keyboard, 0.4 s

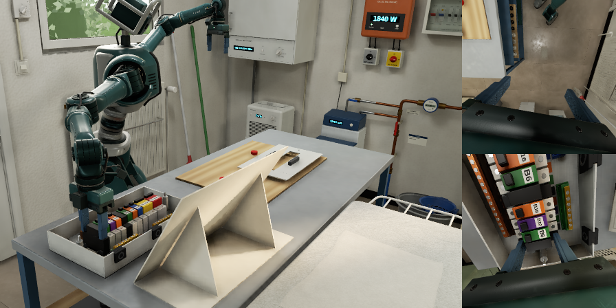R -327 559 955, 0 100 0, 84 0 -55, 56. L -59 232 2166, 0 100 0, -70 0 72, 110. Base. Camera 624, 1 34 94, 100 -4 0

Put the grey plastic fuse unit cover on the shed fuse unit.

R> d1 r20 w1
